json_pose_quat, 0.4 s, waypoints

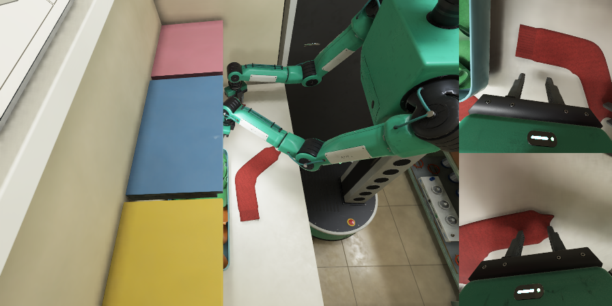R 619 -271 30, 0 1 -100, -85 -53 0, 50. L 684 -29 69, 30 1 -95, 3 -100 0, 45. Base. Camera 522 616 1027, 10 -49 -86, -99 -7 -8
{"right": {"position": [0.619, -0.271, 0.030], "rotation": [0.002, -0.874, 0.486, 0.002], "gripper": 0.050}, "left": {"position": [0.684, -0.029, 0.069], "rotation": [0.003, -0.988, -0.015, -0.154], "gripper": 0.045}, "base": [0.000, 0.000, 0.000]}

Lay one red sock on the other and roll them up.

{"right": {"position": [0.619, -0.272, 0.029], "gripper": 0.045}, "left": {"position": [0.765, -0.005, 0.032], "rotation": [0.003, -0.988, -0.015, -0.156]}}
